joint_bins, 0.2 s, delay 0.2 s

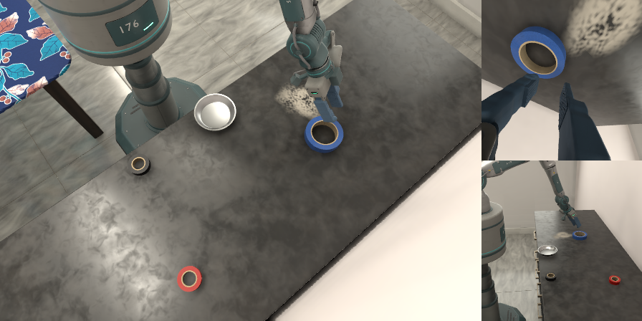R joints -27 67 89 0 -8 0, 667 320 88, 47 24 -85, -45 89 0, 40. Torso joints 330. Camera 873 -189 904, -28 22 -93, 63 78 -1

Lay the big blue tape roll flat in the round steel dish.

128 138 118 127 128 129 114 128
